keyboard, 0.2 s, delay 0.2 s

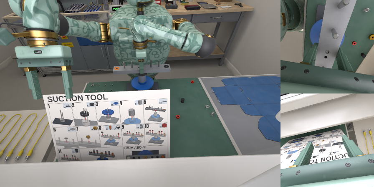R -244 243 259, -1 87 -50, -100 -2 -1, 75. L -11 406 610, 0 100 0, 2 0 -100, 46. Base. Camera 577, -3 70 72, 100 5 0

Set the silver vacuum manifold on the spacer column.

L> f8 s1 x10
